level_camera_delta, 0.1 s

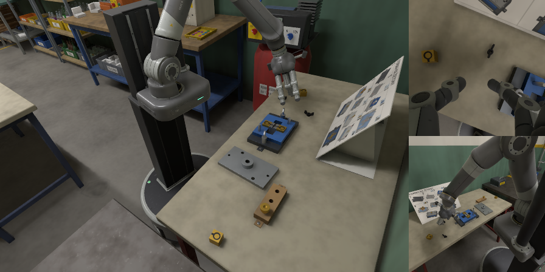R 339 616 976, 36 92 -15, -29 -5 -96, 39, tips 0 -32 175, 30 125 157, 0 30 178, -30 124 157. Base. Camera 725, -7 66 75, 99 10 0

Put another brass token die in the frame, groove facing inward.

R530505535500496494501t500500500i500500500m500500500r500500500 B500500500
